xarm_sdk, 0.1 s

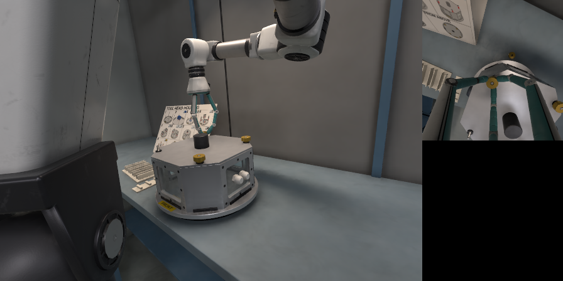R 589 -137 179, 0 0 -100, -81 -59 0, 23, tips 0 -18 199, 15 8 199, -14 11 199. Base. Camera -143 -169 328, 97 1 -25, -2 -99 -10
arm.set_servo_cartesian([588.9, -137.4, 178.6, -179.9, 0.1, -54.2])
arm.set_gripper_position(111)
arm.move_thumb(0.0, -18.3, 198.7)
arm.move_index(14.9, 8.2, 198.6)
arm.move_middle(-14.1, 11.3, 199.1)
base.move(0.0, 0.0, 0.0)

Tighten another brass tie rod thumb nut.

arm.set_servo_cartesian([588.0, -135.5, 178.9, -180.0, 0.2, -94.7])
arm.set_gripper_position(38)
arm.move_thumb(0.0, 3.2, 191.3)
arm.move_index(-12.3, -4.6, 187.2)
arm.move_middle(10.1, -9.5, 187.0)
base.move(0.0, -0.1, 0.0)
